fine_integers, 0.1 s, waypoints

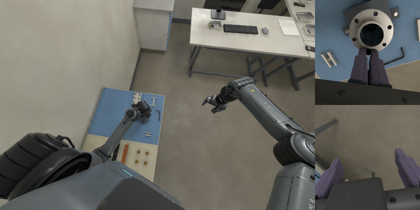R 587 -195 233, 0 0 -100, 0 -100 0, 94. L 338 196 111, 0 0 -100, 98 -18 0, 8. Base. Camera 207 25 933, 29 16 -94, 47 -88 0
58688,-19487,23261,-31414,3,15,9400,33798,19570,11110,24137,20057,-23,842,0,0,0

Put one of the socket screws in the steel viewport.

58674,-19476,23253,-31413,4,17,9400,33767,19599,11153,24190,20097,20,2040,1,-11,0
